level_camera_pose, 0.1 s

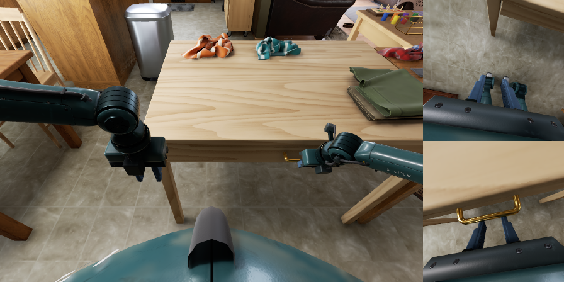R 327 569 405, 0 91 41, 100 0 0, 35. L -150 420 265, 0 100 4, 100 0 0, 34. Base. Head 0 48. Camera 1281, 0 74 67, 100 0 0
R582642351500591541600500500035 L462605316500600504600500500034 B500500500 E500500

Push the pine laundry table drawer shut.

R582642353500591542600500500034
